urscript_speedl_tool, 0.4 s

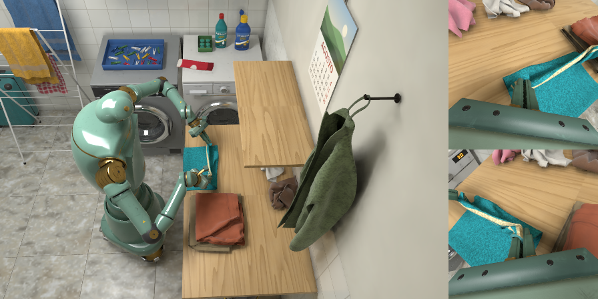R -30 1518 961, 52 70 50, 69 0 -72, 3. L -42 1516 1207, 58 70 -42, -57 -1 -82, 3. Base. Camera 2450, 3 80 60, 100 -3 0

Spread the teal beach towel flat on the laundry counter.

speedl(in_tool([-0.087, -0.051, 0.000, 0.00, 0.13, 0.02]), a=5) # right
rq_move(254) # right
speedl(in_tool([-0.087, 0.048, 0.001, 0.00, 0.12, -0.01]), a=5) # left
rq_move(253) # left
set_base([0.000, 0.000, 0.000])
